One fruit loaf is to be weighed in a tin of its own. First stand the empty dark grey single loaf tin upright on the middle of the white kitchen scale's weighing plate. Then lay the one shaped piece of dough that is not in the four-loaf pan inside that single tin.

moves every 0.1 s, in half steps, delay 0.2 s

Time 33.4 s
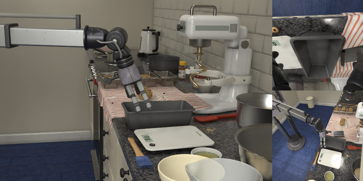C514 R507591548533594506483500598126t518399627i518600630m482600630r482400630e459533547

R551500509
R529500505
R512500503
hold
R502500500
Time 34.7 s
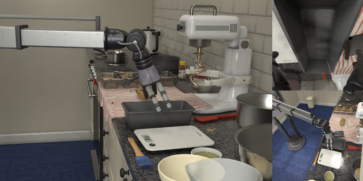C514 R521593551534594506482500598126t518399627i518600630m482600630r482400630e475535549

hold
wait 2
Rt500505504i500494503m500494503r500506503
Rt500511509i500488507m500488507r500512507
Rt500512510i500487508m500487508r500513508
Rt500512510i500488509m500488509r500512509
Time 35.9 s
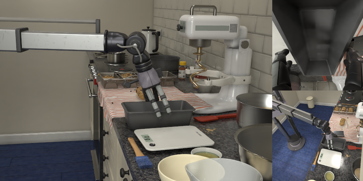C514 R521594551534594506482500598126t518420644i518579644m482579644r482421644e475537549

Rt500507500i500503499m500496500r500504500
Rt500501500i500485504m500485504r500515504
Rt500510504i500464507m500467506r500532506
Rt500521505i500449505m500452504r500546504
Rt500524505i500457504m500455504
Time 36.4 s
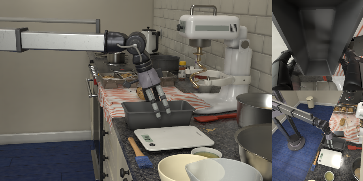C514 R521594551534594506482500598126t518428646i518572646m482571646r482429646e475537549

Ri500460504m500457504r500548504
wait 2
R500496500m500457503r500546504
R500484500e500484500
R500466500e500468500
R500450500e498456500
R498444500e496452500
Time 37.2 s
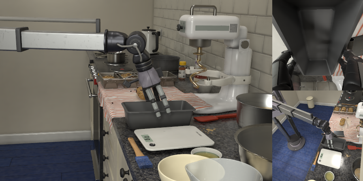C514 R521593551534594506482500598123t518428646i518568647m482569647r482429647e475534549

R500452500e500454500
R498466500e502468500
hold
Ri500461504m500458503
R500500500
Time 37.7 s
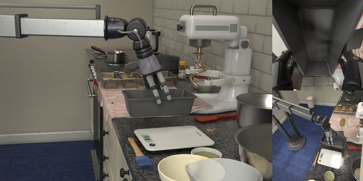C514 R521582551534594506482500598123t518428646i518568647m482569647r482429647e475524549

hold
hold
R502500496500506500500
R503500490500512500500
R506500483500520500500
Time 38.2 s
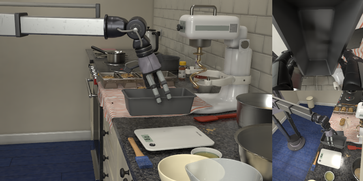C514 R521582551534594506482500598123t518428646i518568647m482569647r482429647e475524549

R508498477500528500500
R511500471500534500500
R512500466500538500500t500524505i500462504
R512500466500540500500
R512498466500540500500
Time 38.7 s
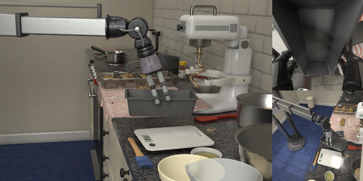C514 R523582545534594498505500600123t518428646i518568647m482569647r482429647e477524548

R512498464500540500500
R512498464498540500500
R512500466498540500500
R515500468500540500500
R514500466500540500500
